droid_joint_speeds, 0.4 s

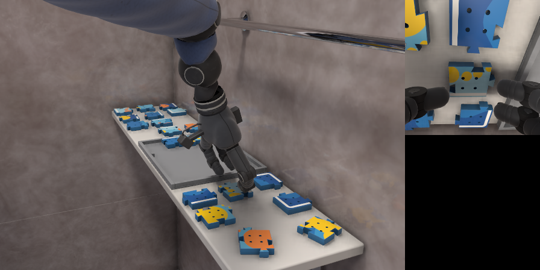R joints 107 64 -116 116 -59 -9 47, 750 -384 39, 34 12 -93, -6 99 10, 53, tips 0 -38 162, 15 37 164, -15 37 164. Torso joints 581. Base. Camera 393 -1073 403, 36 87 -33, 92 -38 0

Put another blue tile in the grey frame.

[-0.04, 0.00, -0.01, -0.01, 0.03, -0.05, -0.05, 0.65, 0.000, 0.000, 0.000, 0.000, 0.000, 0.000, 0.000, 0.000, 0.000, 0.000, 0.000, 0.000, 0.000]
